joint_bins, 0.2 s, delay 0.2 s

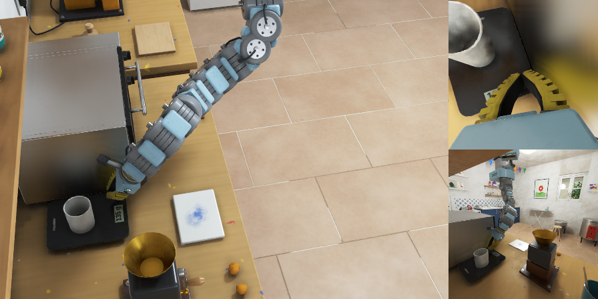R joints -6 11 29 17 12 -36 56, 553 -436 48, -20 -54 -82, -96 -5 26, 0. Torso joints 307. Base. Camera 1571 -146 1245, -70 2 -71, 3 100 -1

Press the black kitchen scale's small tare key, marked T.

128 128 128 128 128 128 128 1 128 128 128 128
